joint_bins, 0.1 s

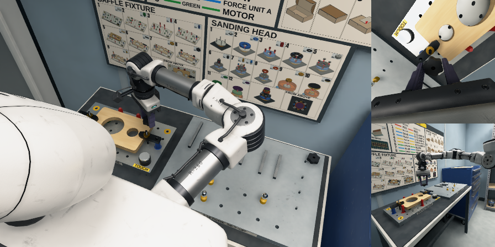R joints 31 103 -91 106 -77 86 -74, 689 186 139, 0 0 -100, 53 85 0, 39. Torso joints 556. Base. Camera 97 -208 887, 62 27 -74, 39 -92 0

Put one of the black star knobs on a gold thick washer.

117 128 127 122 127 130 120 58 128 128 128 128
